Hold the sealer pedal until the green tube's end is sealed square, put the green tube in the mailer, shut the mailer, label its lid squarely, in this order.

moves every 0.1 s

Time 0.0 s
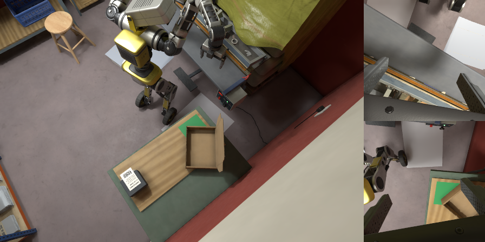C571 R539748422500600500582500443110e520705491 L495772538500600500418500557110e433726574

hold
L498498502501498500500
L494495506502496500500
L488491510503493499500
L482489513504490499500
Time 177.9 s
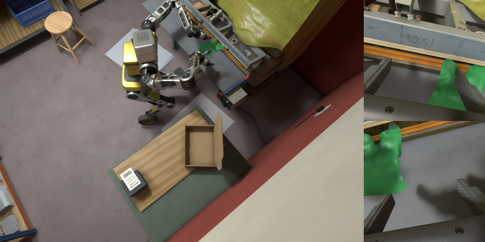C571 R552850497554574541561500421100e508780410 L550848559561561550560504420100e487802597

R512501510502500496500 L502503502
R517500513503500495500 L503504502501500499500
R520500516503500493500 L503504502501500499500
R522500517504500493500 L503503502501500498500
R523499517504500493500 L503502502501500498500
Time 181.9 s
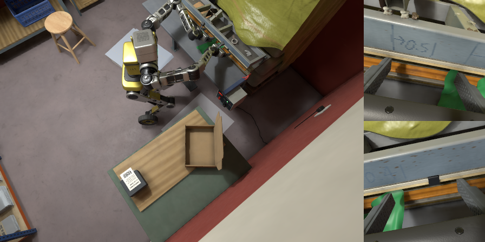C571 R588856525569553549560496420100e517802439 L558856565567553553560504420100e488807597

R502504501 L501504501
R503505502 L502505502
R499500500 L499500499
hold
hold
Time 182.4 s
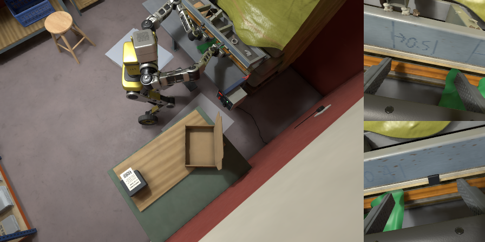C571 R588856525569553549560496420100e518803438 L557857565567552553560504420100e488808597

hold
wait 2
R499501500 L500501500
R498502500501499501500 L499501499499500499500
R498502499 L499502498
R499503499 L499502498499499500500
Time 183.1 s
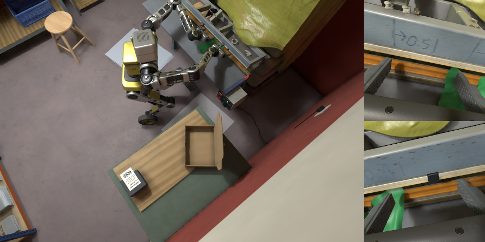C571 R587857525568553550561497420100e518803437 L557857565567552552560503420100e488808597

R500504500 L500503499
R501504501 L501504501
R502503502 L503504502
R504503503 L503502503
R505502504 L503501503
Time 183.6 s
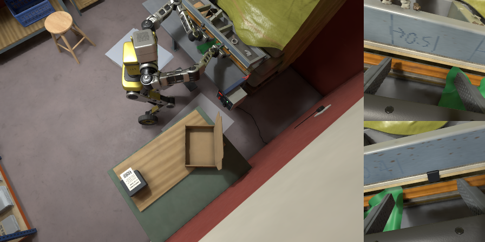C571 R588859526568553551561498421100e518804439 L558859565567553553561502421100e488809597

R504502504 L503502503
R503503503 L503502503
R503503503 L504502503
R503502503 L504502503
R502501503 L503502501
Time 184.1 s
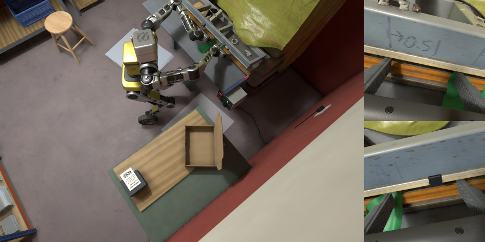C571 R590860527568553551561498421100e517806442 L560860567566553553561502421100e488809597

R502501502 L502501501
hold
hold
hold
R500501500
R500503500
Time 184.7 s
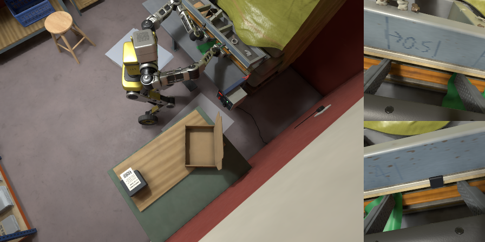C571 R590861528568553551561497421100e517806443 L560860567567553553561502421100e488810597

R500504500
R500506500
R500507500
hold
hold
hold
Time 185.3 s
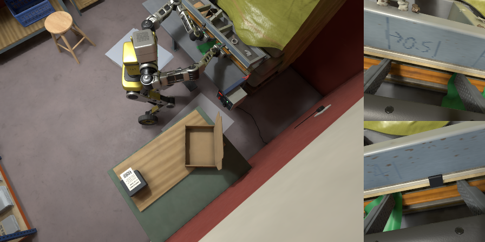C571 R591861528568552551561499421099e517807442 L560860567567553553561502421100e488810597

L500501500
R500507500 L500503500
L501504500
L501504500
L501504500
L500505500
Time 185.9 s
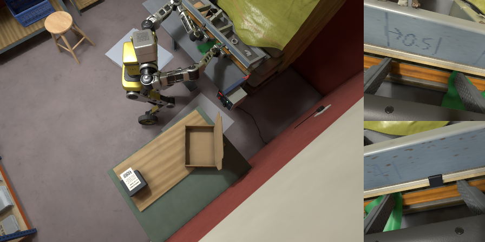C571 R591861528568552552561499421100e517808442 L560861567567552553561502421100e488810597

L500505501
R500508500 L498505503
L497505505
L496505506
L496505506
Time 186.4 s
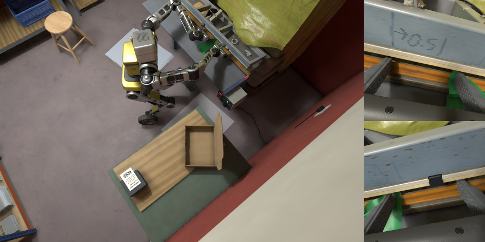C571 R591861528568552552561499421100e517808442 L560861568568552552561501421101e487811598

L495505506
L495505507
L496505507
L496505507
L495505507
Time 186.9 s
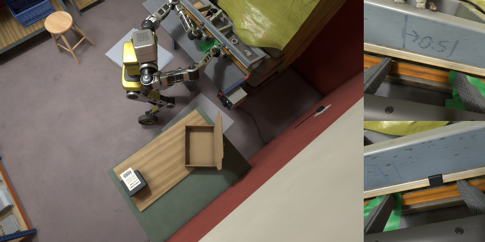C571 R591861528568552552561499421100e517808442 L558861570568552552561501420101e484811600

L496505506
L497505504
hold
hold
L499505503
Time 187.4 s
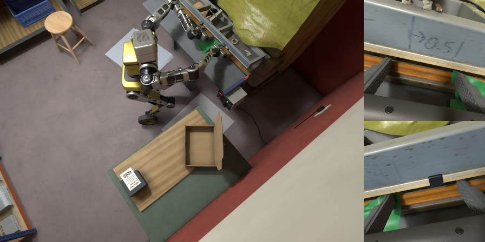C571 R591861528568552552561500421100e517808442 L557861571568552552560501420101e483811601

L498505505
L496505507
L495505508
L495505507
L495505507
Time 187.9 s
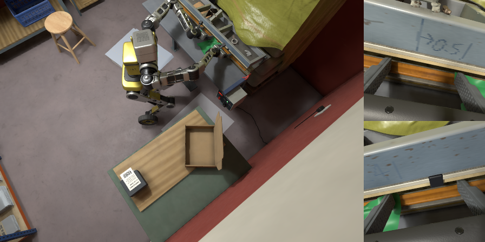C571 R590861528568552552561500421100e517808442 L556861573568552552560500420101e481811602

L495505508
L495505507
L496505507
L496505506
hold
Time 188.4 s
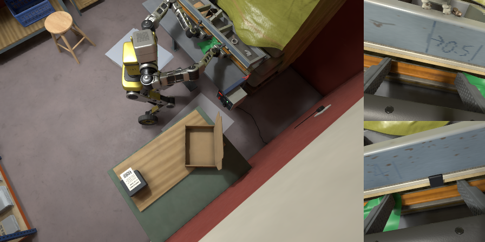C571 R590861528568552552561500421100e517808442 L554861575568552552560501420101e479811604

hold
hold
L495501502
L490496499
L484490492
L482485485
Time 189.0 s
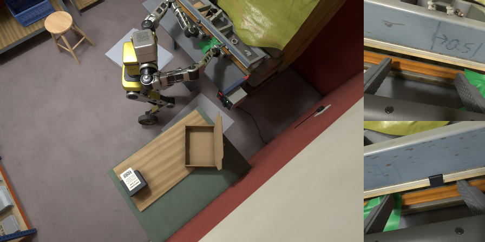C571 R590861528568552552561500421100e517808442 L550859574567553553561502421100e478810604

L485486480499500501500
L490487477498500502500
L492486475498500503500
L492484474498500503500e517488487
L492485473498500503500
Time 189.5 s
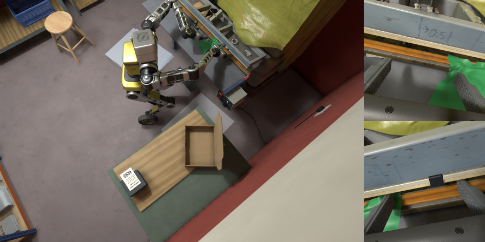C571 R590861528568552552561499421100e517808442 L543851561565556551561502420100e484807600

L493486473498500503500
L493487473497500503500e517483483
L494487475498500503500e515474481
L495490479498500502500e511474482
L496494485e507480486
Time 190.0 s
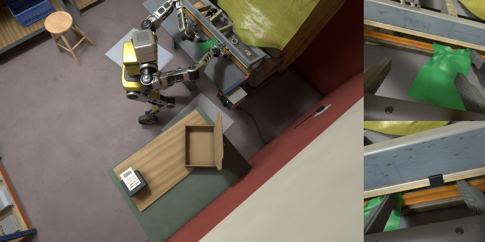C571 R590861528568552552561500421100e517808442 L539844548563561548560501420100e492797591

L498497492499500501500
hold
hold
hold
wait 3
L502501501
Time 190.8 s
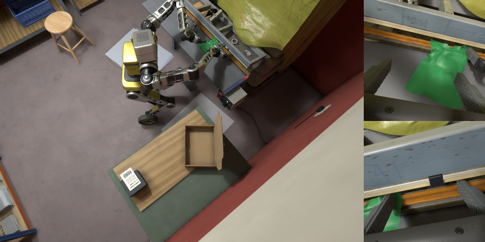C571 R590861528568552552561500421100e517808442 L539843546562562548560501420100e493794589

hold
L501501500
hold
L501501501
L503503505501500499500e498495500
L506506510502500498500e496492501
L510510516504500497500
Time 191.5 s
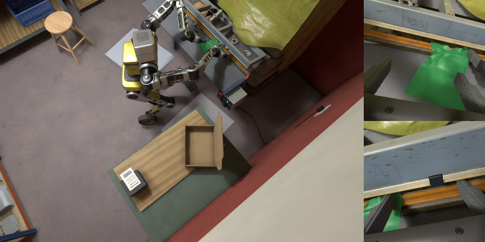C571 R590861528568552552561500421100e517808442 L540844547563561549560501420100e492792589

L513514521505500495500
L514516523505500495500
L515514522505501495500
L515514522505501495500e496507506
L516513522505500495500
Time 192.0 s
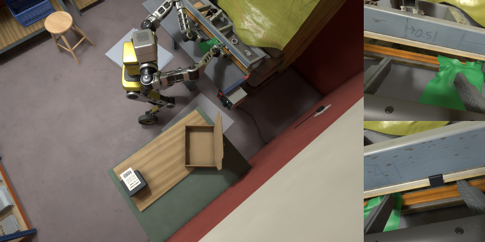C571 R590861528568552552561500421100e517808442 L547851559568549554560503420100e489797593

L513511518504500496500e497511505
L509510512503500497500
L505506506
hold
hold
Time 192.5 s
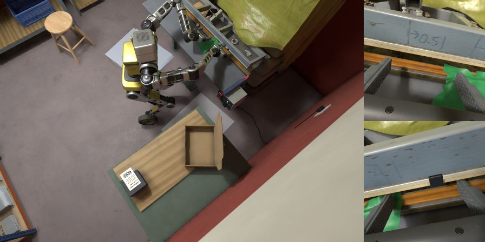C571 R590861528568552552561500421100e517808442 L551855565570544556560504420100e489800595

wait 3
L501501500
hold
L502503501
L503504502
L504504503
L504504503
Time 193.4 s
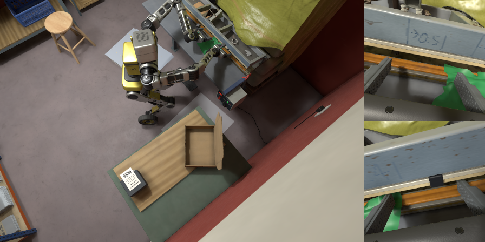C571 R590861528568552552561500421100e517808442 L553856566571544556560504420100e489801595

L504504503
L504504503
L504504503
L504504503
L504504503500500499500
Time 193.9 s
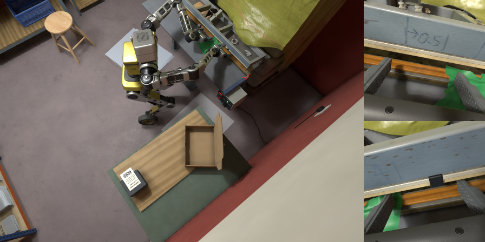C571 R590861528568552552561500421100e517808442 L554858567571544556560504420100e489802595

L505503503
L506503503
L506503504
L505503504
L504503504
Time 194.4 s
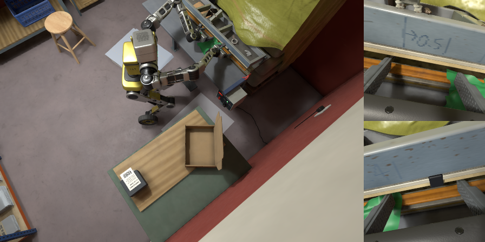C571 R590861528568552552561500421100e517808442 L557859569571543556561504420100e489802595

L504503503
L503502502
L502502501
hold
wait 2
L501502501
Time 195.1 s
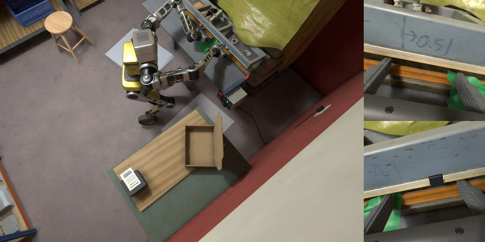C571 R590861528568552552561500421100e517808442 L558860569571543556560504420100e489803595

L501505501
L500507500
L500508500
L500510500
hold
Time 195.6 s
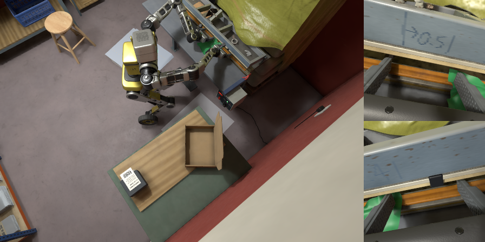C571 R590861528568552552561499421100e517808442 L558861570572541556561502421100e489804595

hold
R500508499
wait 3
L499510501
L500510501
L500510502
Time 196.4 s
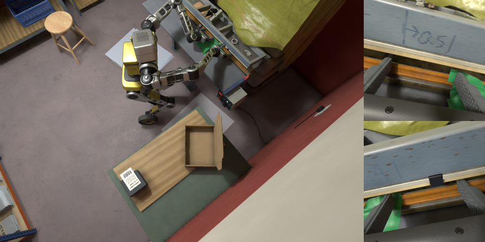C571 R590861528568552552561499420100e517808442 L558861570572541556561501421100e489804595

L501510503
L501510504
L501510505501500505500
L501510506
L501510506
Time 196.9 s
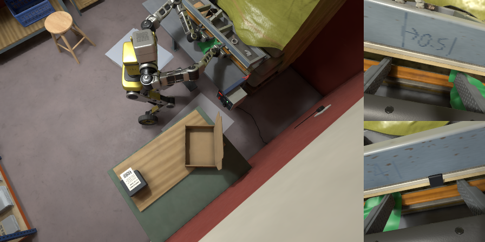C571 R590861528568552552561499420100e517808442 L559861570573541555560500420101e488804596

L501510506
hold
L500510505
hold
hold
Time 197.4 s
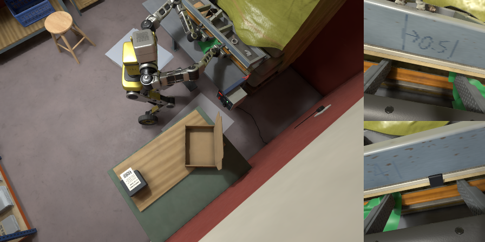C571 R590861528568552552561499420100e517808442 L560861571573541554560500420101e488804596

hold
R500509499
R500510499
R500511499496500500500
R500512499
R501513499495500499500
R502514497
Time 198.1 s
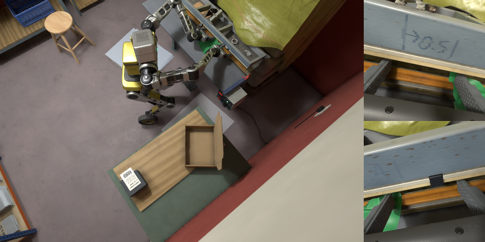C571 R590861528569551552561498421100e517808442 L560861571573541554560500420101e488804596

R503514496
R504514494
R505514493 L499511503
R506514492
R507514491
